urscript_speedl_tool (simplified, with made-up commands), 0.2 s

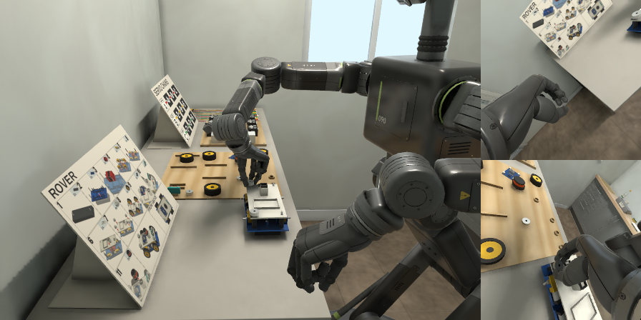R 29 466 986, 0 100 0, 67 0 74, 16, tips 14 29 124, 23 59 126, 6 61 125, -10 43 56, -22 41 51. L 123 400 460, 0 100 0, 97 0 -23, 5, tips 15 -37 124, 24 -56 125, 6 -57 125, -10 -40 66, -22 -39 60. Base. Camera 551, 0 38 93, 100 0 0

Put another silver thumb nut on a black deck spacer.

right: speedl(in_tool([-0.001, -0.005, -0.011, -0.01, 0.01, 1.31]), a=5)
right: rq_move(252)
right: set_thumb([0.002, 0.006, -0.002])
right: set_index([-0.001, -0.003, -0.005])
right: set_middle([0.000, 0.000, 0.000])
right: set_ring([0.000, 0.000, 0.000])
right: set_little([0.000, 0.000, 0.000])
left: speedl(in_tool([0.000, 0.000, 0.000, 0.00, 0.00, 0.00]), a=5)
left: rq_move(241)
left: set_thumb([0.000, 0.000, 0.000])
left: set_index([0.000, 0.000, 0.000])
left: set_middle([0.000, 0.000, 0.000])
left: set_ring([0.000, 0.000, 0.000])
left: set_little([0.000, 0.000, 0.000])
set_base([0.000, 0.000, 0.00])
